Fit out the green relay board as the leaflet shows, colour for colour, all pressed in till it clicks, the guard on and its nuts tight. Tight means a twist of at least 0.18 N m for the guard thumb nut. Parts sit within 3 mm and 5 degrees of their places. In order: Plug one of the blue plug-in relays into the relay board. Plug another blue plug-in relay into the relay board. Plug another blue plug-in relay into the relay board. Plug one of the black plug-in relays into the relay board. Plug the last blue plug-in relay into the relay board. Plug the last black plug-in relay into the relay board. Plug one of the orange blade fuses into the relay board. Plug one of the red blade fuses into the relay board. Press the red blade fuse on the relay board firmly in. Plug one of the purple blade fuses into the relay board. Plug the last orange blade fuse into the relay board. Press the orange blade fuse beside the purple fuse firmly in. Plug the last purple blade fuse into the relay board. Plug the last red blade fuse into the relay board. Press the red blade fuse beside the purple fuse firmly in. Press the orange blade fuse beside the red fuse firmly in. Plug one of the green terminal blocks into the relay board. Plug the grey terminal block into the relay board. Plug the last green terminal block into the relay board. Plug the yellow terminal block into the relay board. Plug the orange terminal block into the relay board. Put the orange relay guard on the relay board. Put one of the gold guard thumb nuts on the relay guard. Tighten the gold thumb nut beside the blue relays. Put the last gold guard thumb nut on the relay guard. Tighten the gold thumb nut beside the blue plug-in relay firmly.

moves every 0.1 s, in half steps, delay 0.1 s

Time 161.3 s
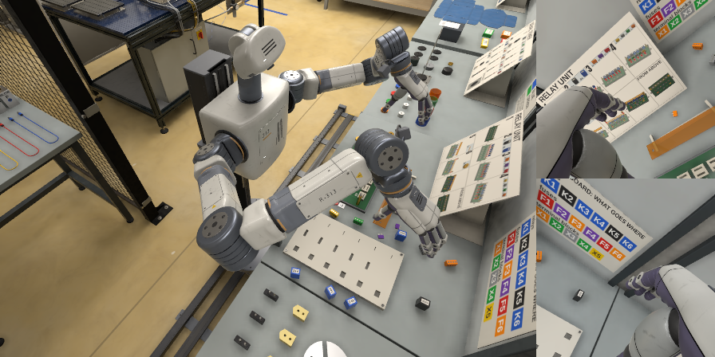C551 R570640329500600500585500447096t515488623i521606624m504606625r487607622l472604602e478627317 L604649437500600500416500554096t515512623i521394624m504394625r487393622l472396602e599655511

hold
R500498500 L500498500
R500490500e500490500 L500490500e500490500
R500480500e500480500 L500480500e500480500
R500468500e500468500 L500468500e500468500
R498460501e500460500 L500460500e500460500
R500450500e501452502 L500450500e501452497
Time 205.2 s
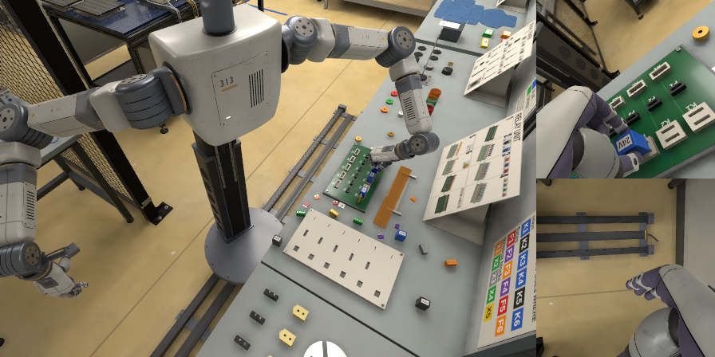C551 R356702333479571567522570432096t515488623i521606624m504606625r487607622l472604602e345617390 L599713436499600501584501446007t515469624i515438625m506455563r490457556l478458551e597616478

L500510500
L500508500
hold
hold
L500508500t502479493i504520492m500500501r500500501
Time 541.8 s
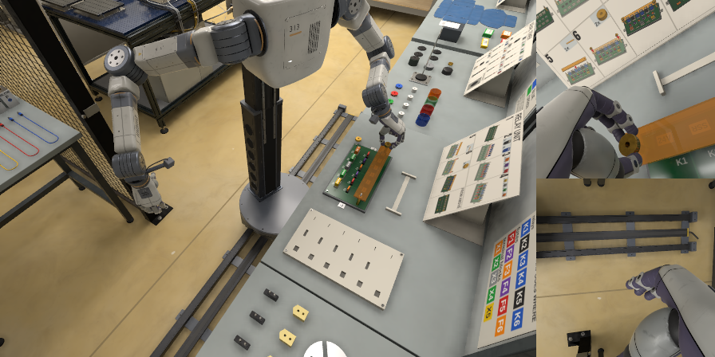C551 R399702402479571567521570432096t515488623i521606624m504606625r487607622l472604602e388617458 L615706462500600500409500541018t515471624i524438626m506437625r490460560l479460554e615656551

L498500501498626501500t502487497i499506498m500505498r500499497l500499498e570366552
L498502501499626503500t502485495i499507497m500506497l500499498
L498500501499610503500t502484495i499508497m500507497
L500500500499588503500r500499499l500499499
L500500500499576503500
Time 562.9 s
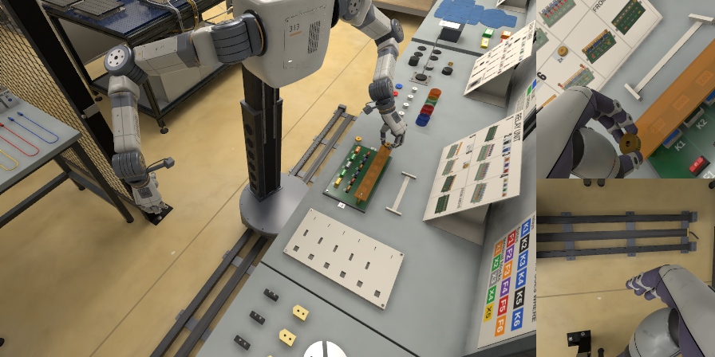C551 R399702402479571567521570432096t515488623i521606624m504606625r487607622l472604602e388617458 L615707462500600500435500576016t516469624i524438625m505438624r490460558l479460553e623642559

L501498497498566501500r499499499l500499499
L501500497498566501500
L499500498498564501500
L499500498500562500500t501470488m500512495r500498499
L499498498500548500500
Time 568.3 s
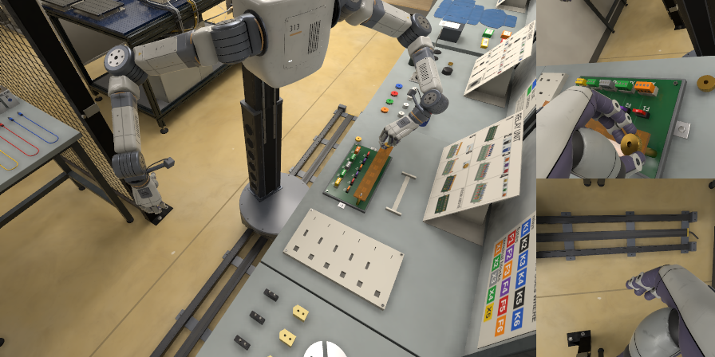C551 R399702402479571567521570432096t515488623i521606624m504606625r487607622l472604602e388617458 L616707462499600500597500523020t519472624i523436625m505438625r490457556l478458551e637631539

Lt497508500i501493500m501491500r500504504l500500503
Lt497505500r500501505l500501503
Lt498501500r500501503l501502506
L500500500499496498500m500500501r500499504
L500498500499486498500m500500501l500500503
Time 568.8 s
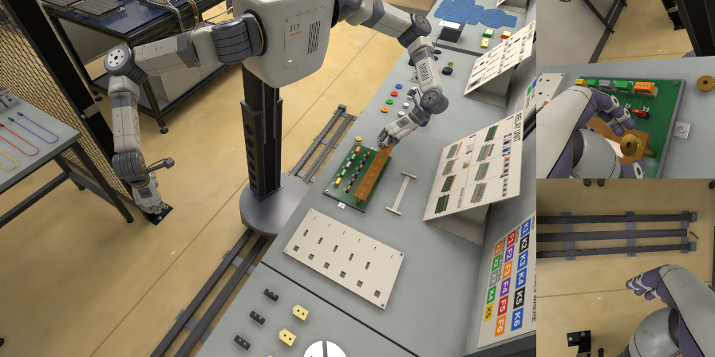C551 R399702402479571567521570432096t515488623i521606624m504606625r487607622l472604602e388617458 L616707462500600500597500523037t515480624i524428625m506428625r490459561l478460555e637631539

L500498500500468500500r500499503l500500502
L500500500500446500500r500500502e498478542
L501502502500440500500
L499500503498452501500r500501501
L498500501498472501500r500501501
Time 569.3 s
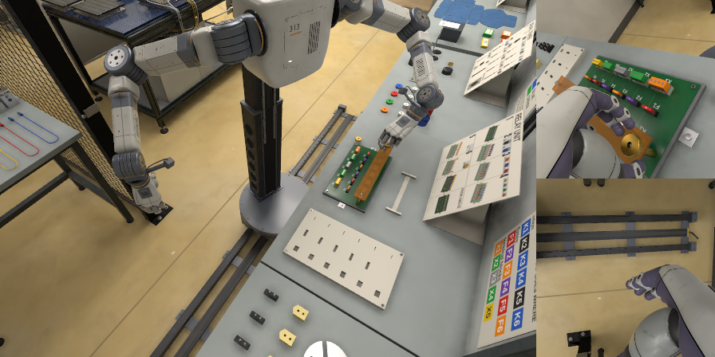C551 R399702402479571567521570432096t515488623i521606624m504606625r487607622l472604602e388617458 L616707462500600500586499551036t515479624i524428625m506428626r490459565l478461559e637628546

hold
hold
hold
Lt500494500i500505500m500506500
Lt500488500i500511500m500513500
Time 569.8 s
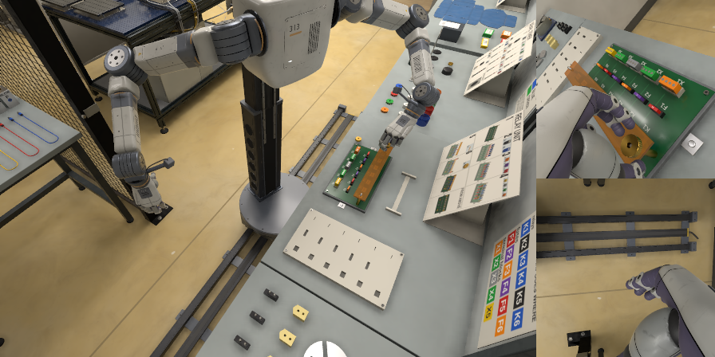C551 R399702402479571567521570432096t515488623i521606624m504606625r487607622l472604602e388617458 L616707462500600500579500561036t515479624i524428625m506428626r490460566l478461559e636626549

Lt500488500i500511500
Lt500496499i500502500m500502499
L500500500t501485495i499503498m500505496r500500498l501500498
Lt503472488i498510495m500511493r500500497
Lt504466484i498515494m499515492r500500497l501499497
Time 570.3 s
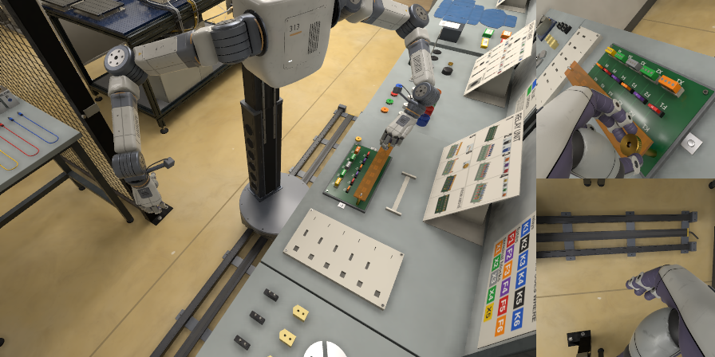C551 R399702402479571567521570432096t515488623i521606624m504606625r487607622l472604602e388617458 L616707462500600500579500561019t515471624i524436625m506437625r490460564l479461558e636626549

Lt503467485m499515493r500500497
Lt502467485i497516495m500517493r500500497l501500498
L496498497500508500500r500500497l500500498
L496498497500520500500r500500497l500500498
L499498498500540500500
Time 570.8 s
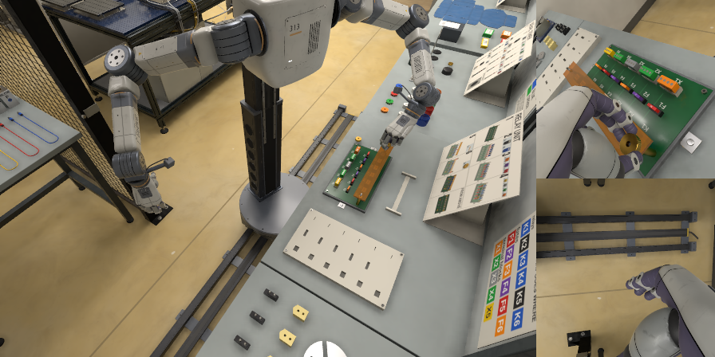C551 R399702402479571567521570432096t515488623i521606624m504606625r487607622l472604602e388617458 L616707462500600500581500559017t516469624i523437625m507437625r490460560l479460555e636626548

L499498498500554500500r500499497l500499498
L499498498500548500500
L499498498500534500500
L498498501500518500500t499468486m498514494r499499499l500499499
hold
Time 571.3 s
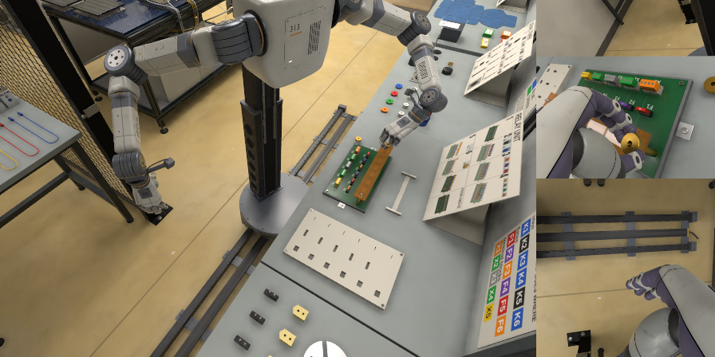C551 R399702402479571567521571432096t515488623i521606624m504606625r487607622l472604602e388617458 L616707461500600500596500529016t520469624i523437625m507439624r490459557l478459552e637630541

Lt496469486i499514494m499512494r500498499l500499499
hold
Lt496470487i498514495
L498498501500504500500
L498498501500510500500t496468486m500513494
L497498499500524500500
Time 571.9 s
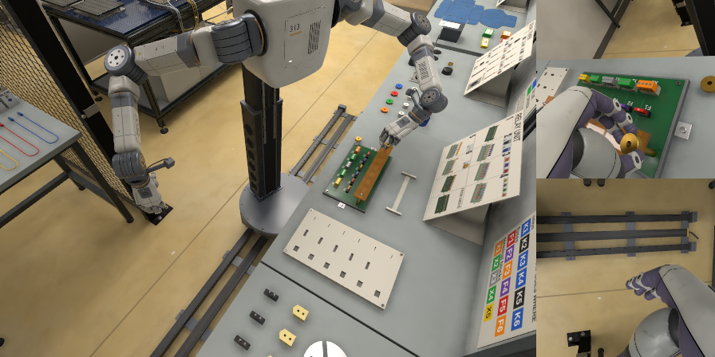C551 R399702402479571567521570432096t515488623i521606624m504606625r487607622l472604602e388617458 L616707462500600500596500527016t519469624i523437625m505439624r490457556l478458551e637630541

L499500498500540500500
L499500498500544500500t495469486
L497498499502536499500e505502468
L498498501502522499500t494470486i498516494m501513494
hold
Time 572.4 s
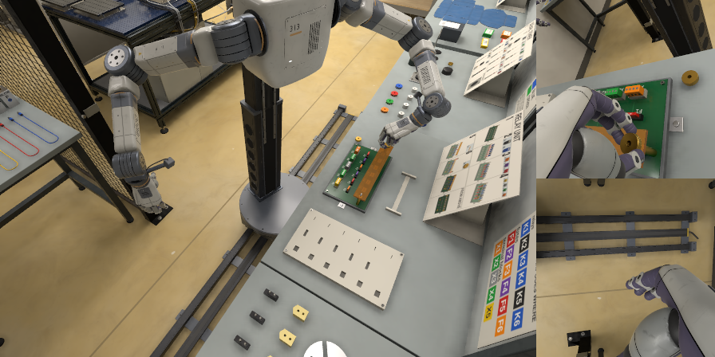C551 R399702402479571567521570432096t515488623i521606624m504606625r487607622l472604602e388617458 L616707462500600500600500501016t519469624i523436625m504439624r490457556l478458551e638632534

Lt493470486
hold
hold
Lt495484495i500508498m501506498
Lt501500500i500501500m500501500
L498500501t500502500i500498500m500498500
